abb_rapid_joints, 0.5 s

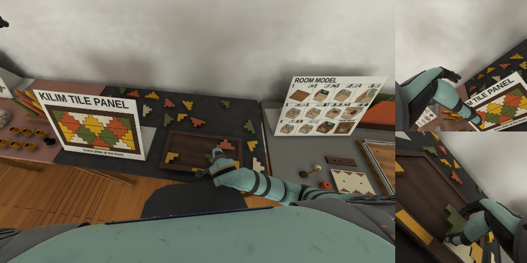R joints 11 28 -60 134 31 -130 120, 274 -99 61, 0 0 -100, 98 -19 0, 47, tips 14 9 105, 19 68 106, 4 68 105. L joints 16 127 11 107 139 -78 49, 400 368 514, 0 0 -100, -100 0 0, 81, tips 13 10 103, 18 -89 104, 3 -90 105. Torso joints 316. Base. Head -5 56. Camera 90 -4 630, 51 -5 -86, -8 -100 1
T_ROB_R: MoveAbsJ [11.1,27.8,-60.2,133.6,30.6,-130.0,119.8], vmax, fine, tool0;
T_ROB_R: g_MoveTo 46.7;
T_ROB_R: Set_thumb [14.2,8.8,104.7];
T_ROB_R: Set_index [18.7,67.9,105.6];
T_ROB_R: Set_middle [3.9,68.4,105.2];
T_ROB_L: MoveAbsJ [16.1,126.8,11.0,106.7,138.6,-78.2,49.3], vmax, fine, tool0;
T_ROB_L: g_MoveTo 80.6;
T_ROB_L: Set_thumb [12.7,10.4,103.3];
T_ROB_L: Set_index [17.8,-89.1,104.2];
T_ROB_L: Set_middle [3.4,-89.6,105.2];
Set_torso [315.9];
Set_base [0.0,0.0,0.0];
Set_head [-4.8,55.9];

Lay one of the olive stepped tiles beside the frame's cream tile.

T_ROB_R: MoveAbsJ [9.9,25.9,-60.9,132.7,28.9,-131.4,121.0], vmax, fine, tool0;
T_ROB_R: g_MoveTo 32.0;
T_ROB_R: Set_thumb [16.8,42.9,95.6];
T_ROB_R: Set_index [16.7,44.9,100.6];
T_ROB_R: Set_middle [3.9,56.4,103.2];
T_ROB_L: MoveAbsJ [16.3,126.7,10.9,106.8,138.6,-78.3,49.3], vmax, fine, tool0;
